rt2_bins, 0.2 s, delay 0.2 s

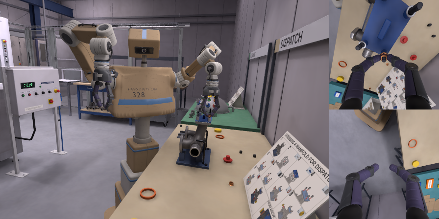R 375 -319 353, 0 0 -100, 86 51 0, 24, tips 0 -20 145, 0 20 146. L 426 215 282, -1 0 -100, 19 98 0, 11, tips 0 14 146, 0 -14 146. Base. Camera 1221 -461 523, -87 45 -22, 45 89 4

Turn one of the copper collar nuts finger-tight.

0 128 128 128 128 128 128 207 128 128 128 128 128 128 128 128 128 128 128 40 255 128 128 128 128 128 128 128 128 128
